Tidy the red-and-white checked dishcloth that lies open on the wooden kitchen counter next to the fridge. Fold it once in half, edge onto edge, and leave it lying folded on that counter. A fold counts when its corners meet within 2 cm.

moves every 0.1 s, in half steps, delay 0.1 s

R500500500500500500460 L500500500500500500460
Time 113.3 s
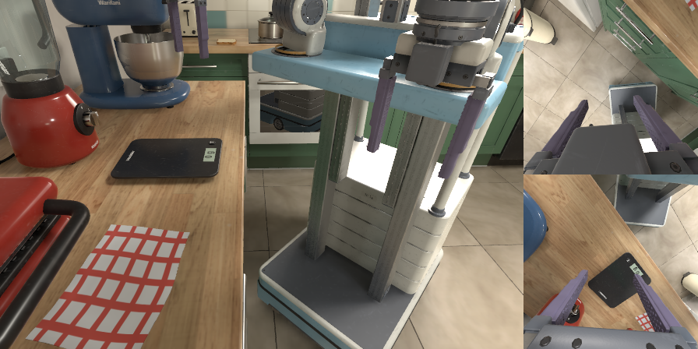C534 R464542431500600500574500432080e519439460 L550553336500600500426500568080e581442382

R497502483502490501460 L486502502499504502460
R495508456504474501460 L464504505499512504465
R489516417506450502489 L432510507498522506500
R484524381508428503500 L403516510497532508500
R480532356510412503500 L380524514497538510500
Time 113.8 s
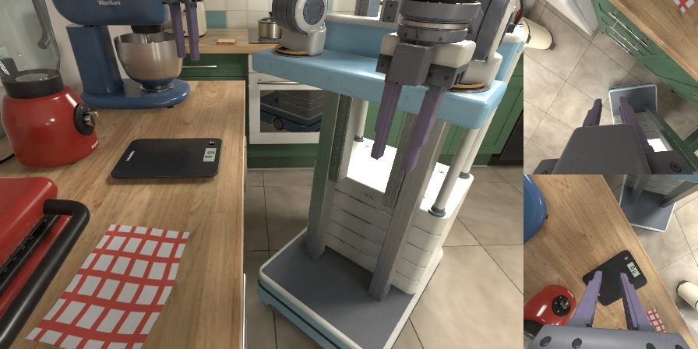C534 R463543424499600502583502445030e517439457 L544554337498600499431499573031e580442382

R478538345512404504500 L371528517496542512500
R479546340514400505500 L367532516495544514500
R479550340512396507500 L368534517495544514500
R478556342511394506500 L368538517497546515500
R477560346512394504500 L371542517497546515500
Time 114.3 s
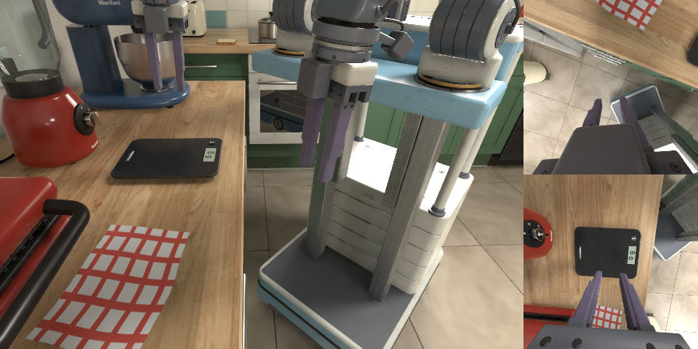C534 R460550397494599509600507500030e504446438 L521559339491600498452498588031e568446377

R477564353512392504500 L374544516497546515500
R473566361514392505500 L379546515495546516500
R472568373511392506500 L385546514495546516500
R472570383511392506500 L390548514494546515500
R470572396511392506500 L399550512495546514500
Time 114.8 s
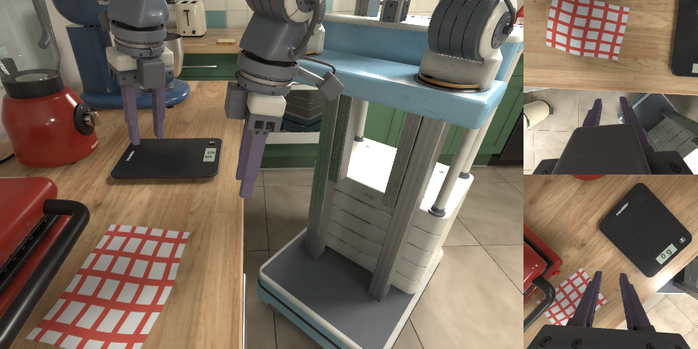C534 R455564366483598509569505572030e497460415 L495568342480598500485497599031e553455373

R469572407512392507500 L406550513495546514500
R466570425511410506500 L418548509496538512500
R468564442508438503500 L431544509497526510500
R476548462 L450534508498514506500
R485530479
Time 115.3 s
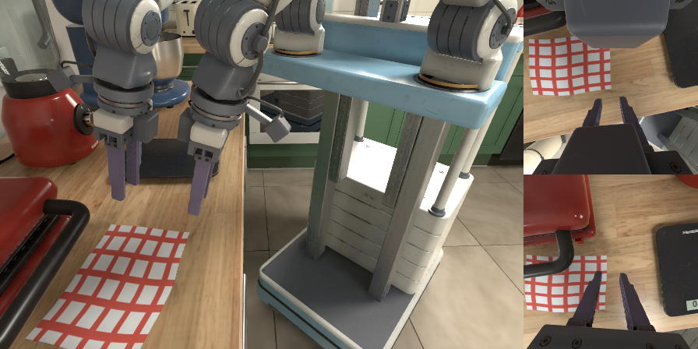C534 R449577350477597504516500599030e494475403 L478578344474596503511500599031e542465370

R493512490499496502500 L486510502
hold
hold
hold
R499504502 L500502500
R491518498 L491518498500502500500
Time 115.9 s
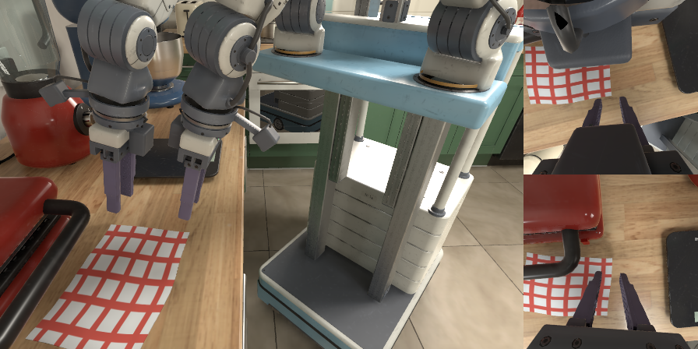C534 R448580348476597503513500599030e492479401 L475580345473596503512500599031e539468369

R483538500 L482536497
R476554499 L476554495
R473562500 L475560497502502501500
R478554499 L480552497
R486542499 L486540499
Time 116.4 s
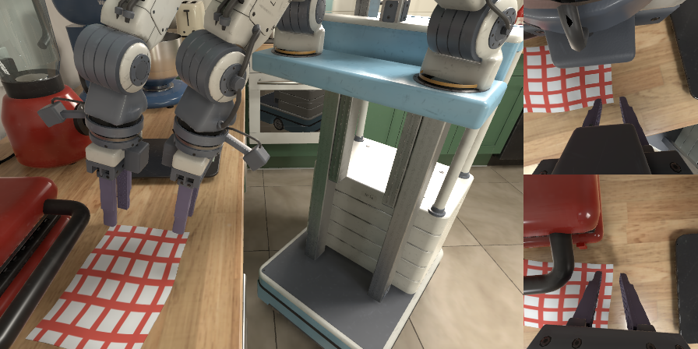C534 R444588348476597503513500599030e490484399 L472588344473596504513500599031e535474367

R493524500 L493524500500500500500
hold
R497504500
hold
hold
R500502500 L500502500
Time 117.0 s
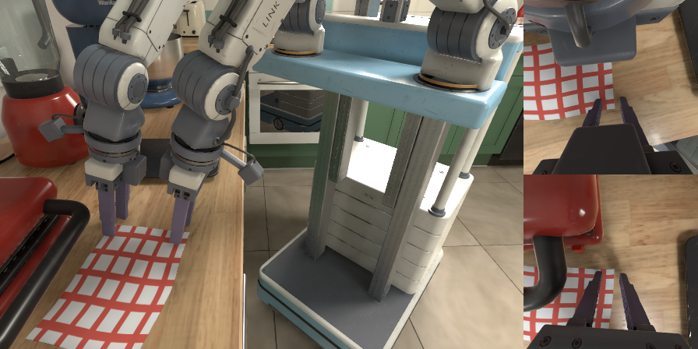C534 R443592348476597503513500599030e488488398 L470592344473596504514500599031e532478366

R500504500 L500504500
R500506500 L500506500
R500508500 L500508500
R500508500 L500508500
R500510500 L500510500
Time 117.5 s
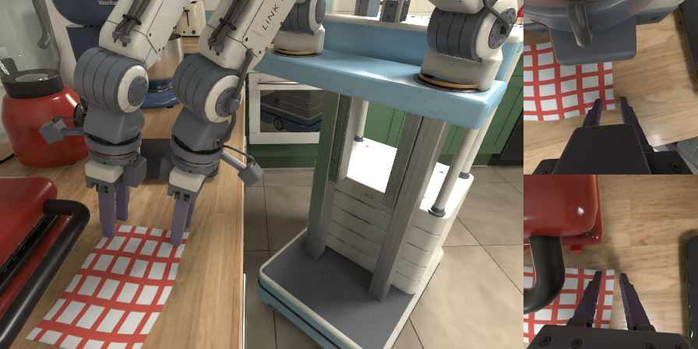C534 R442593348476597503513500599030e488488397 L470593344472596504514500599030e532478366

R501510498500500500490 L500510500500500500490
R501508498
R501508498501500498490 L501508498501500498485
R501508498 L501508498
R501508498501500498495 L502508497501500498495
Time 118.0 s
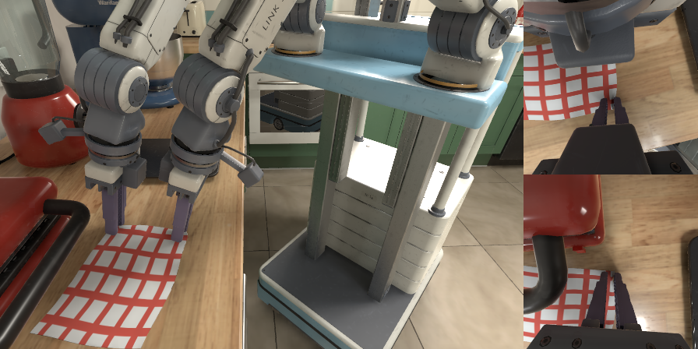C534 R442593347475597502513501599011e488489397 L470593343472596503513501599011e532479366

R501506496501500498495 L501508496501500498495
hold
hold
hold
hold
R502492507500500503500 L504492505502500501500
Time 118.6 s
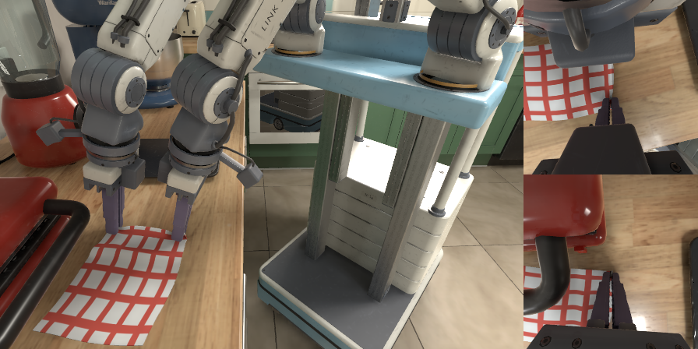C534 R442593347476597503513500599003e488489397 L470593343472596503514500599003e532479366

R504476515501500506500 L507476518501500506500
R510452530503500510500 L511452536503498510500
R513432542502498514500 L516432556502498514500
R518422550503498517500 L520424567503498517500
R518422546503498517500 L523424567501496518500
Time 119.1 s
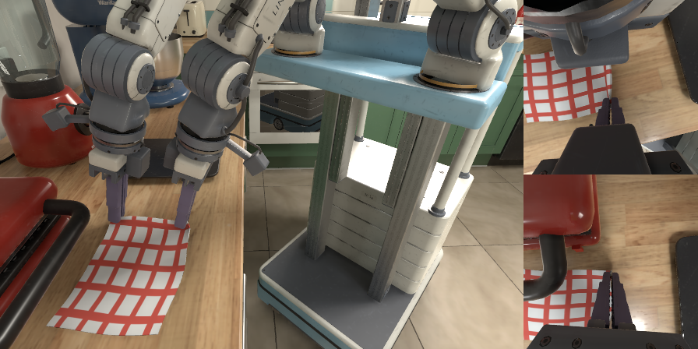C534 R444588350472596503513500599002e490483399 L471587347468595504513500599003e535473368

R516434512503496520500 L517436530503496520500
R509452474503496520500 L511452486503496520500
R502474447503498517500 L502476450503498517500
R496490442502498511500 L496490438503498512500
R494498458 L494498454
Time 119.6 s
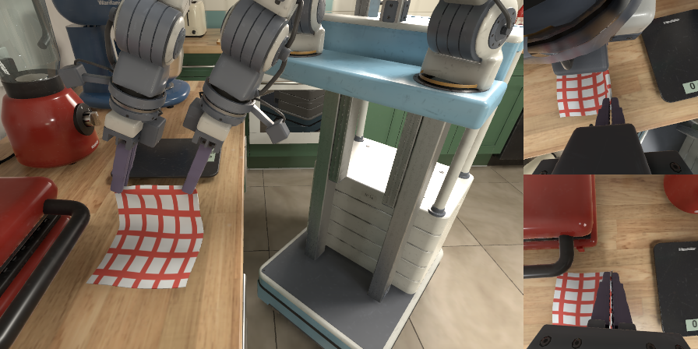C534 R446576352461592504510500599002e497474402 L474576352457590505511500599003e543463372

R498500476
hold
R500500497
hold
hold
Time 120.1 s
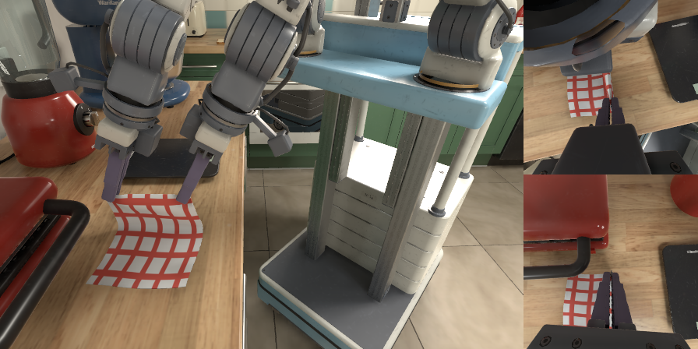C534 R445575346458591504510500600002e497477399 L473575346454588505510499599003e544464368

R499508484 L499510484498498499500
R498518469501496498500 L499518467498496499500
R500530450500494497500 L501530448498494499500
R501536441501492496500 L501536438500492497500
R502540434500492497500 L502540434498492496500
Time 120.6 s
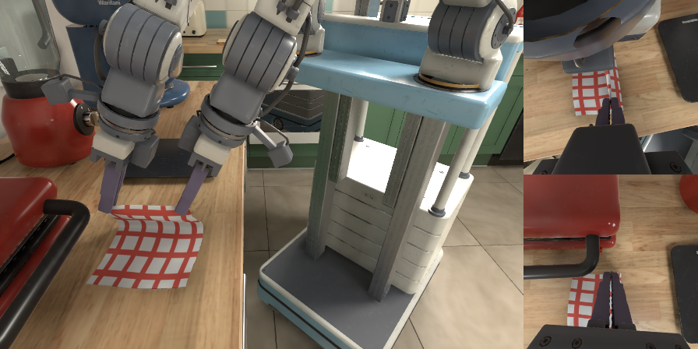C534 R445578341459591503508500600002e497481397 L473578340454589504508500600003e543466366

R503542432500492497500 L502544430498492496500
R503544432500494497500 L502544430
R502544434 L503544432
R500538446 L500536446500498500500
R500528460 L500528460500498500500
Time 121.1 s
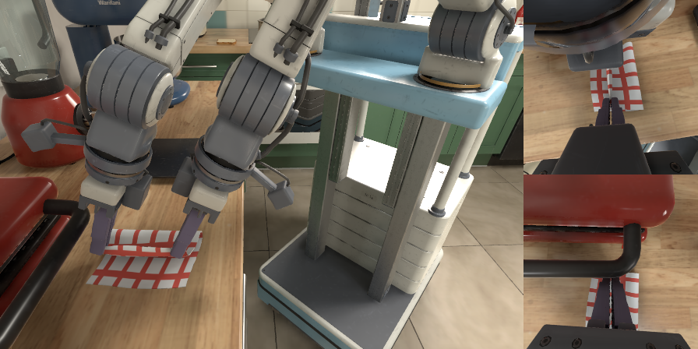C534 R446586329460592502504499600002e496497390 L474586328456590502504500600003e541474358

L499516477
R500508490 L501508488
hold
hold
hold
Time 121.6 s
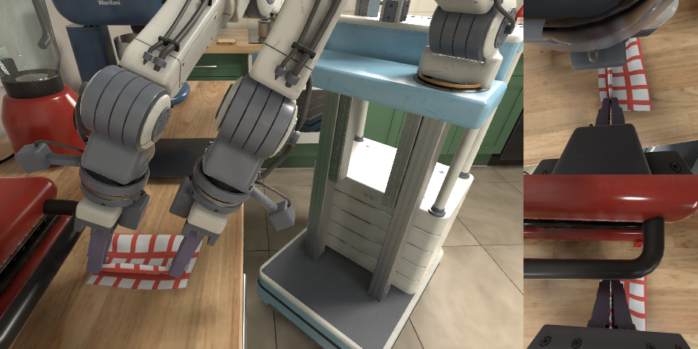C534 R446589324461592502504499600002e496506387 L474589323456590501503500600003e540479355

R500498497500500500540 L500498497500500500540
R501496496500500500540 L500496497500500500540
R500496493500500500540 L499496494500500500540
R500496493500500500512 L499496494500500500512
R500496493 L500496493
R500494493 L500494493
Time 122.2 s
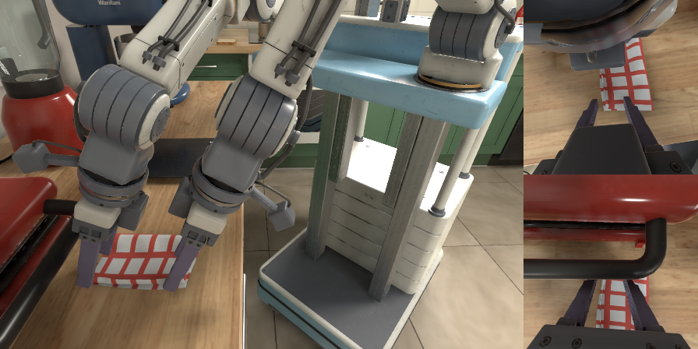C534 R446589323461592502504500600044e496508387 L474589322456590501503500600044e540479354

R508484496500500497500 L509482494500500497500
R516468499499500494500 L520468500499500494500
R525446506499500492500 L535448506500500490500
R532430514498500489500 L549432514500500487500
R532422524500500487500 L557422520500500487500
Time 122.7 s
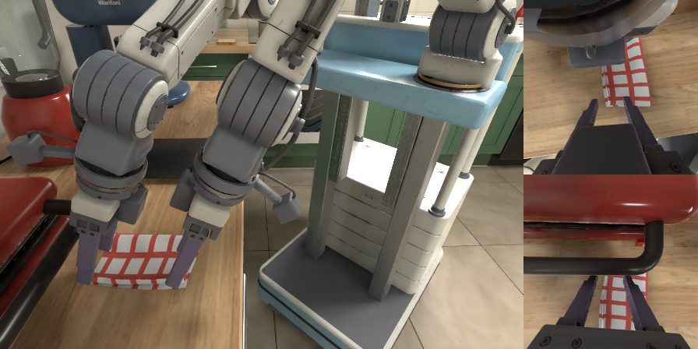C534 R448585323463593502504500600044e497505387 L476585322458591501503500600044e542475355

R529418531500500487500 L563420529500500487500
R524420538500500487500 L563422536500500487500
R521424543500500487500 L562424541500500487500
R516432542500500490500 L555432540501500488500
R510446537500500490500 L547444534502500491500
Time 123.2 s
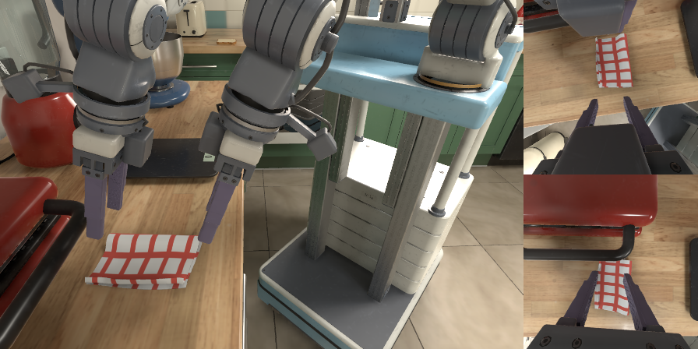C534 R453570328470595501503500600044e498487393 L488570327465594501503501600044e551461363

R505464526 L531464523
hold
hold
hold
hold
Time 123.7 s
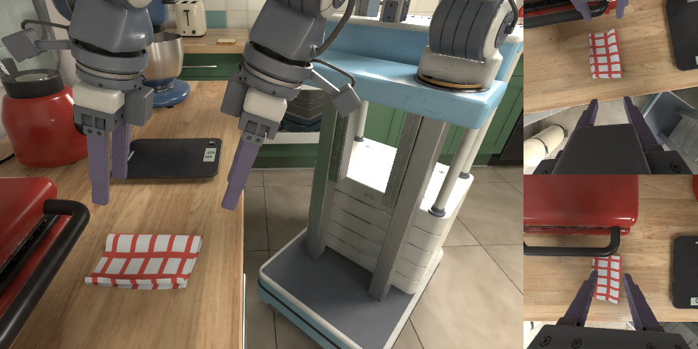C534 R454562333474597500503500600044e498479398 L494562332469595501503500600044e556455368

hold
hold
hold
hold
hold
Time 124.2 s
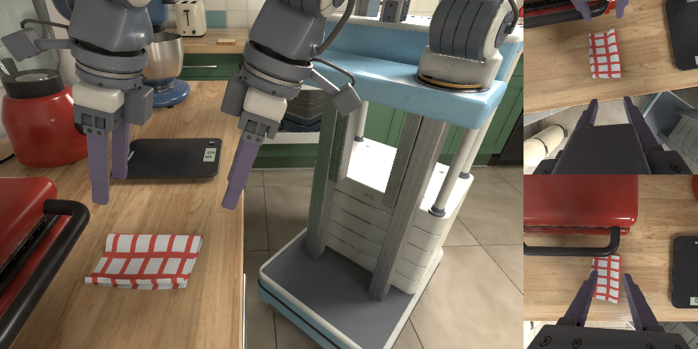C534 R454562333474597501503500600044e498479398 L494562332469595501503500600044e556455368

hold
hold
hold
hold
hold
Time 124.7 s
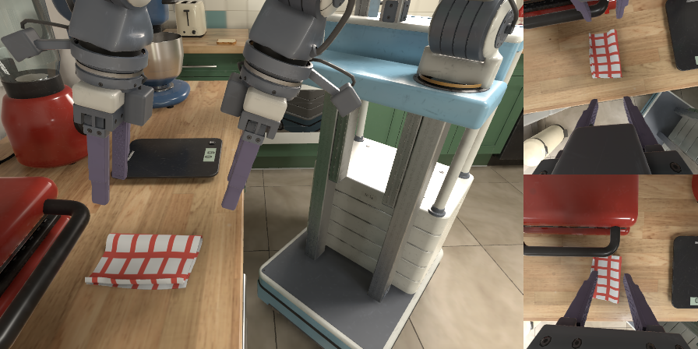C534 R454562333474597501503500600044e498479398 L494562332469595501503500600044e556455368

done
